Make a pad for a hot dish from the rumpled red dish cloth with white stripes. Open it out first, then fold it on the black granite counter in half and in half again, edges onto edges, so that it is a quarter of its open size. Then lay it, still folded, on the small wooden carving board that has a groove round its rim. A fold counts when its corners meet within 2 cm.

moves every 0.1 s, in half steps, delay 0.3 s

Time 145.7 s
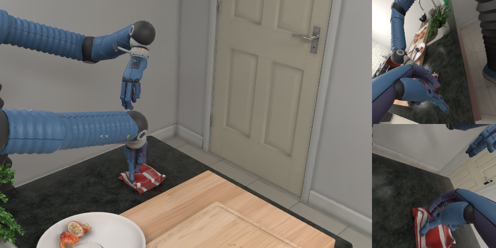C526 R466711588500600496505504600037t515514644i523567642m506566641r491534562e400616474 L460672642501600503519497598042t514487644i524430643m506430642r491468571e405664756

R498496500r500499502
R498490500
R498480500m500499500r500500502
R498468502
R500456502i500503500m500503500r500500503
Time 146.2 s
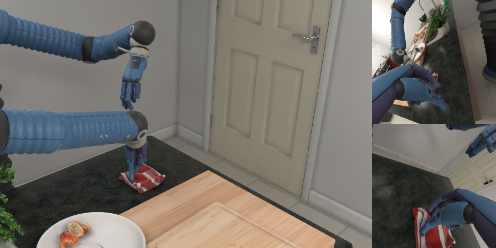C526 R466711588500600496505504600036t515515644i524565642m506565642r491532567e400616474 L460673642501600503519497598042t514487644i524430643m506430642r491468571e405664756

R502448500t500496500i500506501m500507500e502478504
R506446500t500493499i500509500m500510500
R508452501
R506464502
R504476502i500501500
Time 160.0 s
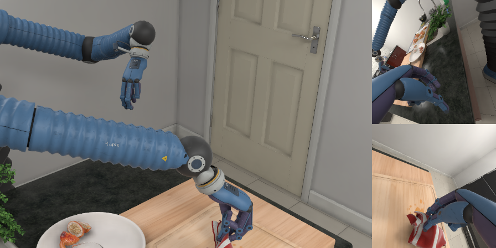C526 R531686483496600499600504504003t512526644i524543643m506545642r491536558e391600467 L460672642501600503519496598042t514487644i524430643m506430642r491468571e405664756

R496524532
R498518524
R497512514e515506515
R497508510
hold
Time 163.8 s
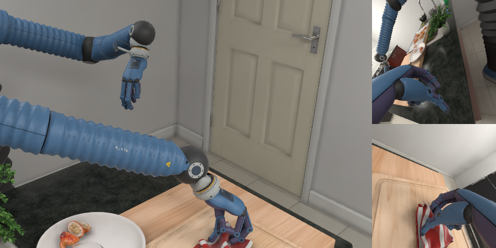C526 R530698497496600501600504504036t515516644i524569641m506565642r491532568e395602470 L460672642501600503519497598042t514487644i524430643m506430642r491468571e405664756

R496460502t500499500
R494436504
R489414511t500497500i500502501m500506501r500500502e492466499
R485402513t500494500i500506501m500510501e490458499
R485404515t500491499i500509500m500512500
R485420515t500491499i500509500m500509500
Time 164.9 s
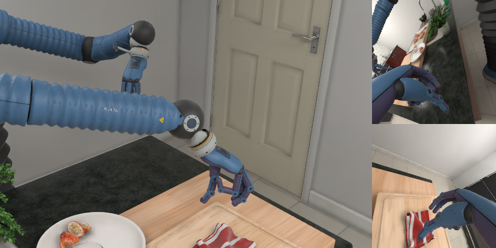C526 R526670500496600500600504504059t515505643i524578642m506578642r491532571e388590466 L460672642501600503519497598042t514487644i524430643m506430642r491468571e405664756

hold
R492498507500504498500
R485502509500510498500
R475508514498516500500e498514494
R467512517498522500500e495512492
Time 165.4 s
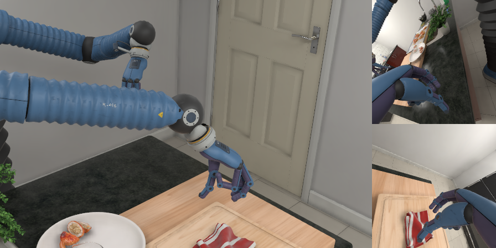C526 R526668500496600501600504503060t515504643i524579642m506579642r491532571e387590466 L460672642501600503519497598042t514487644i524430643m506430642r491468571e405664756

R459520519500528500500e494500494
R454522524500532500500e493508492
R450524528500534500500e495524490
R448526528500534500500
R448526526498534500500
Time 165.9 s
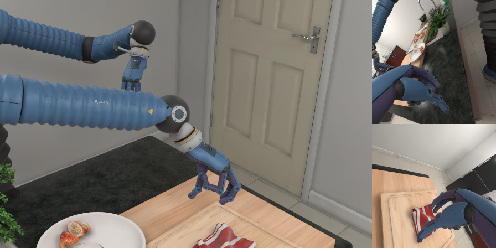C526 R517673505497600501598504481060t515504643i524579642m506579642r491532571e383590463 L460672642501600503519497598042t514487644i524430643m506430642r491468571e405664756

R450524526498534502500
R456520523500530502500
R463516521500524500500
R473510514498518500500
R483506509498512502500e511496509
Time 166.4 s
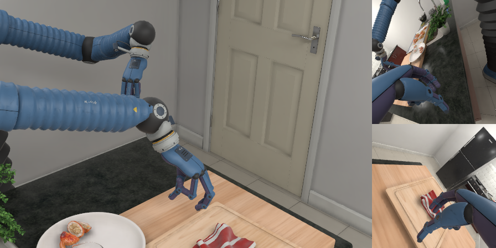C526 R505680510497600502589503454060t515504643i524579642m506579642r491532571e381592461 L460672642501600503519497598042t514487644i524430643m506430642r491468571e405664756

R490500507
hold
R496496502500500500500
hold
hold
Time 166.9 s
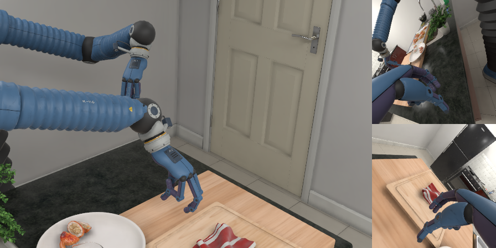C526 R501683513497600501583503444060t515504643i524579642m506579642r491532571e382592461 L460672642501600503519497598042t514487644i524430643m506430642r491468571e405664756

R492488507500498500500
R485476513500496500500
R476458522500494500500
R466444527500492500500
R454430534500490500500e477476490
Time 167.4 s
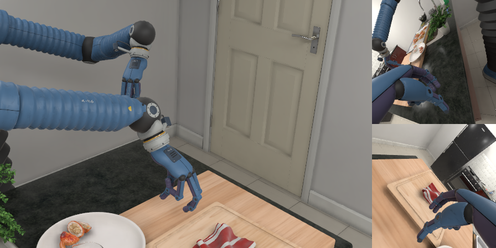C526 R499681514497600502583504445060t515504643i524579642m506579642r491532571e380592460 L460673642501600503519497598042t514487644i524430643m506430642r491468571e405664756

R451424538502488500500e475472490
R455426536502488500500e477474492
R460438531500490500500
R472454524500494502500
R481470515500496502500
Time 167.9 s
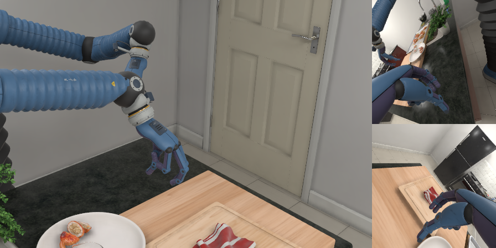C526 R490666521497600502588503452060t515504643i524579642m506579642r491532571e374587457 L460672642501600503519497598042t514487644i524430643m506430642r491468571e405664756

R489482509
hold
hold
hold
hold
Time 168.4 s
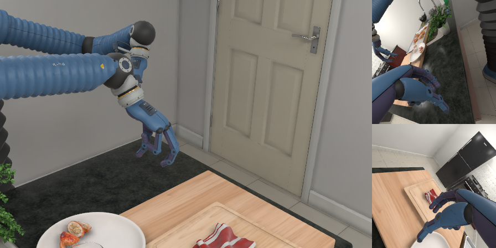C526 R485658525497600502590504456060t515504643i524579642m506579642r491532571e370584455 L460673642501600503519497598042t514487644i524430643m506430642r491468571e406664756

R498496502
hold
hold
hold
hold
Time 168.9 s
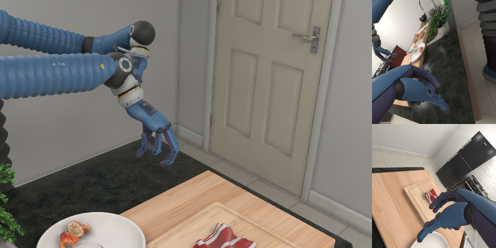C526 R485658525497600502590504456060t515504643i524579642m506579642r491532571e370584455 L460672642501600503519497598042t514487644i524430643m506430642r491468571e405664756

hold
hold
hold
hold
hold
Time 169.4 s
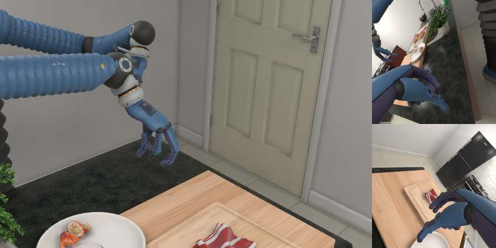C526 R485658525497600502590504456060t515504643i524579642m506579642r491532571e370584455 L460672642501600503519497598042t514487644i524430643m506430642r491468571e405664756

done
